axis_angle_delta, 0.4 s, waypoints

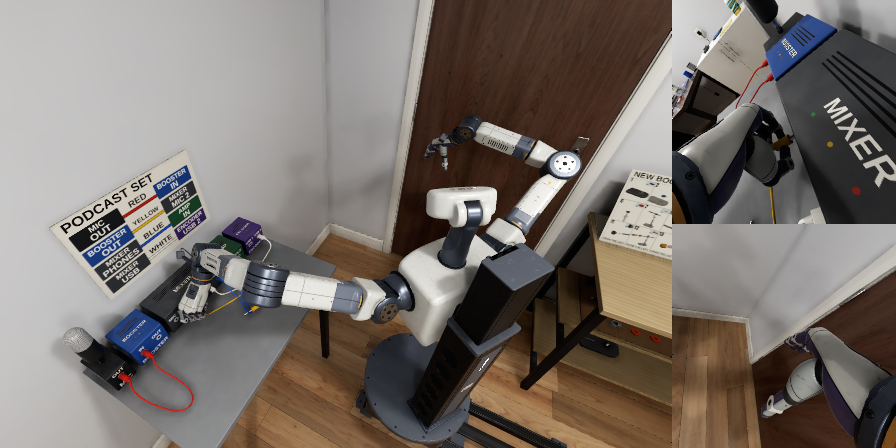R 517 -341 232, 0 0 -100, 100 0 0, 96, tips 15 -12 123, 21 106 124, 4 106 125, -13 107 122, -28 104 102. L 360 716 33, 0 -1 -100, 63 -78 1, 1, tips 18 -35 106, 19 -58 107, 7 -45 63, -10 -43 56, -22 -42 51. Base. Camera -331 564 939, 66 -33 -68, -45 -89 0

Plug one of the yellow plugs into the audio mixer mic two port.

right position: 0.0 0.0 0.0
left position: 0.3 0.2 0.0; rotation: 0.51 -0.37 -0.77 0.1; gripper: 0.0; thumb: 0.2 -1.6 -1.0; index: 0.3 1.7 -1.0; middle: 0.0 0.0 0.0; ring: 0.0 0.0 0.0; little: 0.0 0.0 0.0
base: 0.0 0.0 0.0
